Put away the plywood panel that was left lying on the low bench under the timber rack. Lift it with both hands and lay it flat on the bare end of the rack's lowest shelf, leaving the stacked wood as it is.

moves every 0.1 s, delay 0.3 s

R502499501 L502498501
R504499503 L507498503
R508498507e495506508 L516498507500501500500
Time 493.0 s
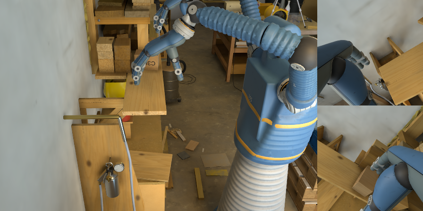C530 R520621677500600500400500497154t526483696i537667699m507668700r478668694e632569755 L499637552500600500600500503154t526517696i537333698m507332700r478331694e620586488

R515498513500499500500e496512519 L530499514500502500500
R523498520e497519530 L545498521500503500500e509508487
R529499526500498500500e498525537 L557498528500503500500e507515481
R532499530500498500500e499528540 L565498531500504500500e503520478
R533499530500497499500e495532541 L567499531500504499500e500521479
R532499530e491536541 L568499531500505498500e496521482
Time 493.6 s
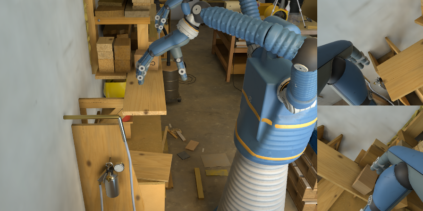C530 R524621680500600500400500497154t526483696i537667698m507668700r478668694e634574763 L507637556499600500600501501154t526517696i537333698m507332700r478331694e625588484

R531500529500497498500e488538539 L567499530500505497500e496517486
R531500529e489538536 L566499529500505497500e497512491
R528500526e491533530 L559499526500504497500e495510494
R524499522501498498500e492526522 L550499522500504497500e494507497
R518499515e493517513 L536499515e493504499
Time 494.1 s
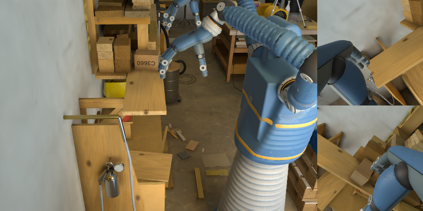C530 R537621692498600499400498493154t526483696i537667698m507668700r478668694e634587779 L534636568497600500600503496154t526517696i537333698m507332700r478331694e627595476

R510499508e493509506 L521500508
hold
hold
hold
hold
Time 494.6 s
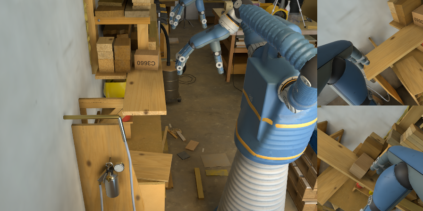C530 R543621698499600500400499492154t526483696i537667698m507668700r478668694e633595786 L547636574498600499600502493154t526517696i537333698m507332700r478331694e627597475

L503498500
hold
R503498500
R503497500 L503497500
R504497500 L503497500
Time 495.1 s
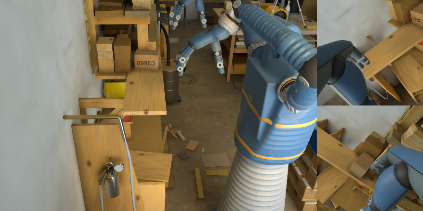C530 R543621698500600500400500492154t526483696i537667698m507668700r478668694e632594786 L547637574500600500600500492154t526517696i537333698m507332700r478331694e627597475

hold
L503497500
hold
hold
hold
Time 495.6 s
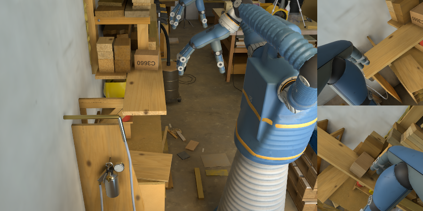C530 R544620698500600500400500492154t526483696i537667698m507668700r478668694e633594786 L548636574500600500600500492154t526517696i537333698m507332700r478331694e627596475

hold
R502501499 L502501499
R502505499e497506499 L502506499e497507501
R502512499e497513499 L502512499e497514501
R502519499e497521499 L502520500e497522501
R501526500e497527499 L502527500e497527501
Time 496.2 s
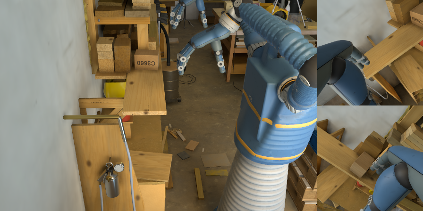C530 R544621698500600500400500491154t526483696i537667698m507668700r478668694e633595786 L548636574500600500600500492154t526517696i537333698m507332700r478331694e627597475

R501533500e497531500 L502533500e497531500
R501534500e498532501 L502534500e497532500
R502533500e498532500 L502533499e497532500
R502530499e498531499 L501530499e497531500
R502529499e497530499 L501529499e497531501
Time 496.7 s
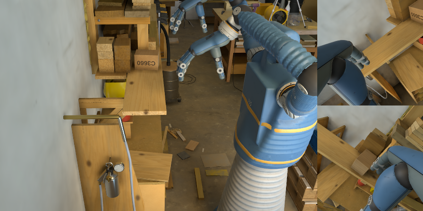C530 R544632698500600500400500491154t526483696i537667698m507668700r478668694e633604786 L548648574500600500600500492154t526517696i537333698m507332700r478331694e627606475

R502530499e497530499 L501529499e497531501
R502530499e497530499 L502530499e497531501
R502529500e497530499 L502529500e497531501
R502529500e497530499 L502530500e497531501
R502529500e497530499 L502529500e497531501
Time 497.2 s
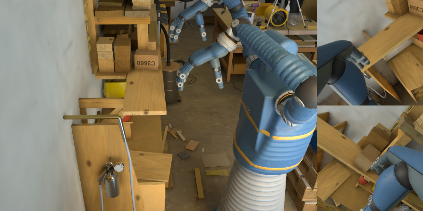C530 R544644698500600500400500492154t526483696i537667698m507668700r478668694e633616786 L548660574500600500600500492154t526517696i537333698m507332700r478331694e627618475

R501529500e497530499 L501529500e497531501
R501529499e497530499 L501529499e497531501
R501529499e497530499 L501529499e497531501
R502529499e497530499 L501529499e497531501
R502528499e498529498 L502528499e497530501
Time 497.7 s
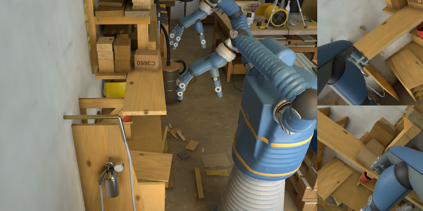C530 R544654698500600500400500492154t526483696i537667698m507668700r478668694e633627786 L548670574500600500600500492154t526517696i537333698m507332700r478331694e627629475

R502528500e498529499 L502528500e497530501
R502527500e498529498 L502527500e498529501
R501524500e497528497 L502524500e498529502
R501518500e497524497 L501519500e498525503
R501511499 L501512499
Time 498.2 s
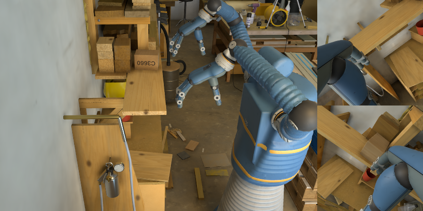C530 R544665698500600500400500491154t526483696i537667698m507668700r478668694e633638786 L548681574500600500600500492154t526517696i537333698m507332700r478331694e627640475

hold
R502501499
L502500500
hold
hold
